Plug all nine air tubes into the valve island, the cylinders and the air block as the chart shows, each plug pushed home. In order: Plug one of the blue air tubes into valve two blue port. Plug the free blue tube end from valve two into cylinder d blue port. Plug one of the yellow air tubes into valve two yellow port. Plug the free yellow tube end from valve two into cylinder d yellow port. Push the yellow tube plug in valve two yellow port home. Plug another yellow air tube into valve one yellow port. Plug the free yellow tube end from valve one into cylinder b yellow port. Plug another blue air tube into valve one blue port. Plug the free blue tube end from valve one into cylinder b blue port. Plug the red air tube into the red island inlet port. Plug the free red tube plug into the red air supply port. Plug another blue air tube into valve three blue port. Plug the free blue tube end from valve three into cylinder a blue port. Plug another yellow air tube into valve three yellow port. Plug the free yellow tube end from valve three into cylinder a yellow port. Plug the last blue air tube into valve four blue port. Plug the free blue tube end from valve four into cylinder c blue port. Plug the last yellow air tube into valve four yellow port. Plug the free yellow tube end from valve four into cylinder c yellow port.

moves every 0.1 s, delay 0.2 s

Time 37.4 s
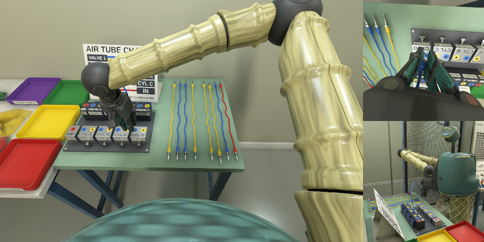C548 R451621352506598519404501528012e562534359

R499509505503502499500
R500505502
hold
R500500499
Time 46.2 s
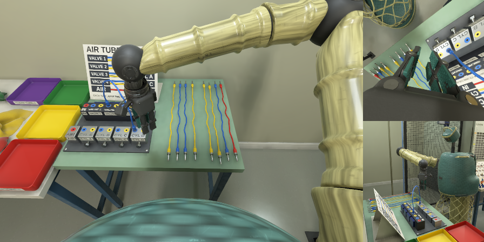C548 R470612344500600500436500577024e588533355

R505500505499504500500
R509500508499507501500
R513500511499510502500
R516500515498512503500
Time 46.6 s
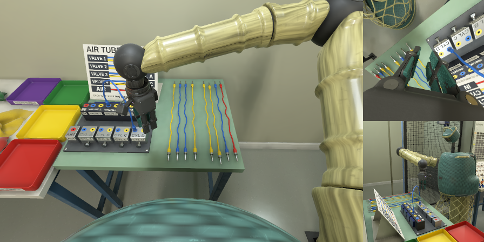C548 R471612345500600499439501579024e589533355

R519500518498514503500e528509493
R519500519499515503500
R519500519499514503500
R517500520499514504500
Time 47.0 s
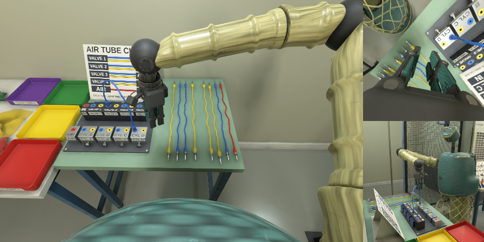C548 R478611351496600497454501589024e599535352

R516502521499515504500
R513502520499515504500
R509502519499514504500
R505502520499514505500
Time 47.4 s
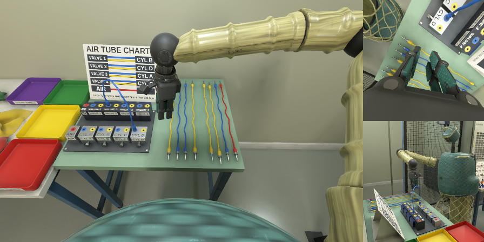C548 R485612360489599497475500597024e610538348

R504502521500514505500
R503502522500514505500
R503502522501514505500e510509497
R502503522501514506500
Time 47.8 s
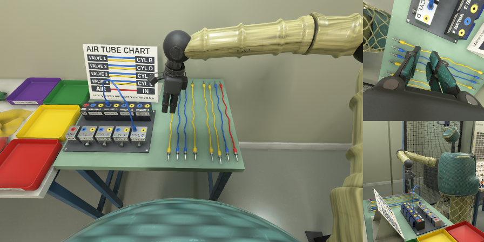C548 R488612369482598499496501600024e616540346

R503504521501513506500
R503504522502513506500
R502504522502514506500
R501504522502514506500
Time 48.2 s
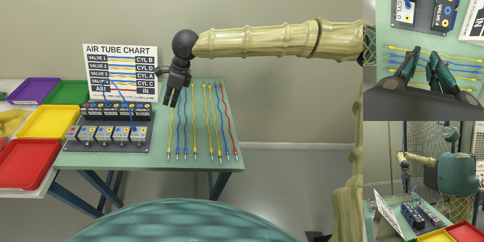C548 R490614379474596504517501599024e620544345

R501503522502514506500
R502502520503512506500
R502501517503510505500
R502501511502507503500
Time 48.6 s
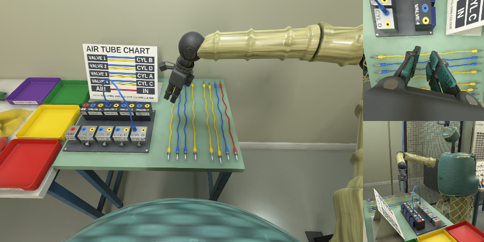C548 R491616389467594512537501593024e623546344

R501501507501505501500
R500500503
hold
hold
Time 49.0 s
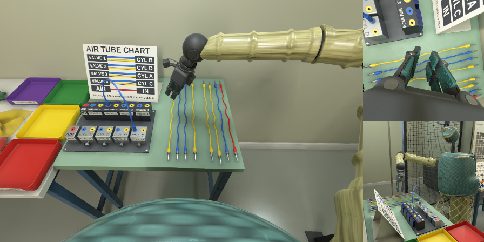C548 R491616394464592519548501588024e624547343

hold
R499501502501502501500
R499502505501504502500
R499504510501506503500
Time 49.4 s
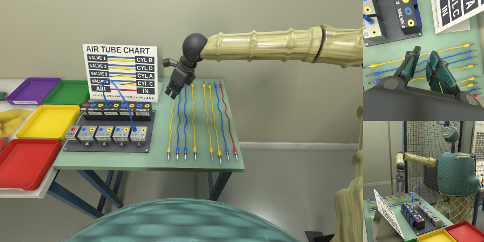C548 R491616395464591519549500587024e624546343

R500505515503509504500
R500505519504512505500e501507501
R500505521504513505500
R500506521505514505500
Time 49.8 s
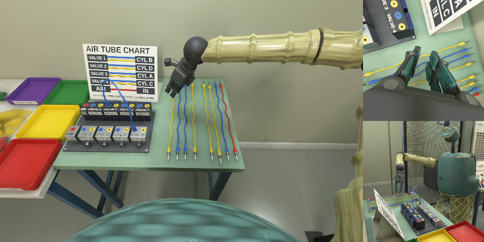C548 R491618400463589526558500581024e624548343

R501506520505514505500
R500505519506514505500
R499505519506514505500
R498506519506514504500
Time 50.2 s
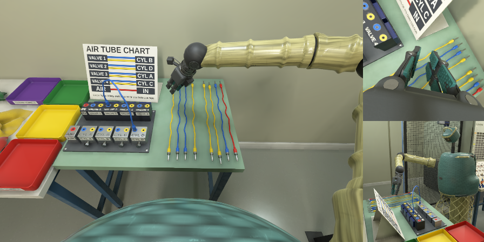C548 R492621409463584540574501568024e624550344

R499507520506514504500
R499507520507514504500e492515507
R500507521507514503500
R499509522507514503500
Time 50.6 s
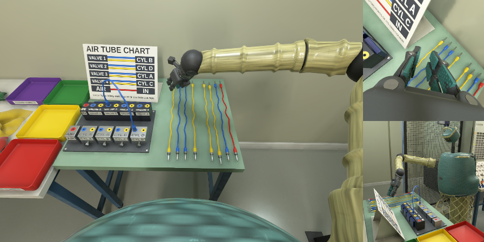C548 R491623418467578554586501551024e621553346

R498510524507514502500
R498513526507515502500
R498515527507515502500
R499517529507514501500
